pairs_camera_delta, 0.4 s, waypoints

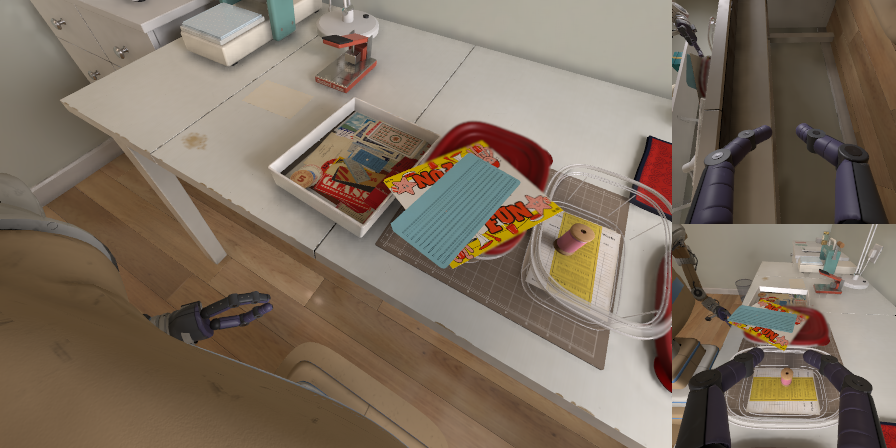R 361 -35 265, -74 -15 66, 55 -70 46, 43, tips 0 -30 146, 0 29 146. L -131 143 533, 94 -22 25, -8 58 81, 26, tips 0 22 146, 0 -21 146. Camera 1145, 0 -55 -83

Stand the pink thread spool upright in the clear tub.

R: position x=+4 y=-4 z=-14 rotation rx=+1.3 ry=-2.0 rz=+0.8 grip=+1 thumb thumb_x=+0 thumb_y=-1 thumb_z=+0 index index_x=+0 index_y=+1 index_z=+0 | L: position x=+0 y=+0 z=+0 rotation rx=-0.1 ry=+0.0 rz=+0.0 grip=+1 index index_x=+0 index_y=+0 index_z=+0
